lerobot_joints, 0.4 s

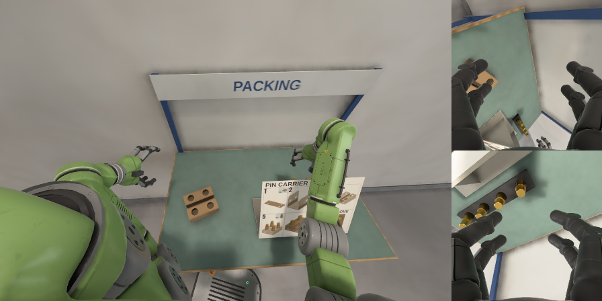R joints 3 4 54 67 123 145 41, 584 -219 250, 23 0 -97, 18 98 5, 62, tips 18 -39 147, 18 38 147, -18 39 146, -18 -38 147. L joints 58 -25 43 129 101 -148 -150, 372 380 332, 71 0 -71, 71 0 71, 103, tips 19 60 147, 18 -59 147, -18 -59 146, -18 59 146. Torso joints 840. Base. Head 14 50. Camera 107 19 832, 62 16 -77, 24 -97 0
{"right_j1.pos": 2.9, "right_j2.pos": 3.9, "right_j3.pos": 54.1, "right_j4.pos": 67.0, "right_j5.pos": 123.2, "right_j6.pos": 145.0, "right_j7.pos": 40.6, "right_grip.pos": 49, "right_thumb_x.pos": 18.5, "right_thumb_y.pos": -39.3, "right_thumb_z.pos": 146.5, "right_index_x.pos": 18.4, "right_index_y.pos": 38.4, "right_index_z.pos": 146.6, "right_middle_x.pos": -18.4, "right_middle_y.pos": 38.8, "right_middle_z.pos": 146.5, "right_ring_x.pos": -18.4, "right_ring_y.pos": -38.3, "right_ring_z.pos": 146.5, "left_j1.pos": 58.4, "left_j2.pos": -24.8, "left_j3.pos": 42.9, "left_j4.pos": 128.6, "left_j5.pos": 100.9, "left_j6.pos": -147.9, "left_j7.pos": -150.4, "left_grip.pos": 81, "left_thumb_x.pos": 18.5, "left_thumb_y.pos": 59.7, "left_thumb_z.pos": 146.6, "left_index_x.pos": 18.4, "left_index_y.pos": -58.9, "left_index_z.pos": 146.9, "left_middle_x.pos": -18.4, "left_middle_y.pos": -59.1, "left_middle_z.pos": 146.5, "left_ring_x.pos": -18.4, "left_ring_y.pos": 59.4, "left_ring_z.pos": 146.5, "t1.pos": 839.8, "forward.pos": 0.0, "left.pos": 0.0, "turn_left.pos": 0.0, "pan.pos": 14.2, "tilt.pos": 50.3}

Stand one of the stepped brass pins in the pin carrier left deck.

{"right_j1.pos": 3.9, "right_j2.pos": 13.9, "right_j3.pos": 41.9, "right_j4.pos": 60.0, "right_j5.pos": 127.0, "right_j6.pos": 139.2, "right_j7.pos": 50.4, "right_grip.pos": 36, "right_thumb_x.pos": 18.5, "right_thumb_y.pos": -32.3, "right_thumb_z.pos": 147.1, "right_index_x.pos": 18.4, "right_index_y.pos": 32.3, "right_index_z.pos": 146.8, "right_middle_x.pos": -18.4, "right_middle_y.pos": 32.7, "right_middle_z.pos": 146.7, "right_ring_x.pos": -18.4, "right_ring_y.pos": -32.0, "right_ring_z.pos": 146.7, "left_j1.pos": 58.4, "left_j2.pos": -24.8, "left_j3.pos": 42.9, "left_j4.pos": 128.6, "left_j5.pos": 101.0, "left_j6.pos": -148.0, "left_j7.pos": -150.4, "left_grip.pos": 82, "left_thumb_x.pos": 18.5, "left_thumb_y.pos": 59.8, "left_thumb_z.pos": 146.4, "left_index_x.pos": 18.4, "left_index_y.pos": -59.2, "left_index_z.pos": 146.8, "left_middle_x.pos": -18.4, "left_middle_y.pos": -58.9, "left_middle_z.pos": 146.5, "left_ring_x.pos": -18.4, "left_ring_y.pos": 59.2, "left_ring_z.pos": 146.7, "t1.pos": 839.8, "forward.pos": 0.1, "left.pos": 0.0, "turn_left.pos": 0.0, "pan.pos": 14.1, "tilt.pos": 50.3}
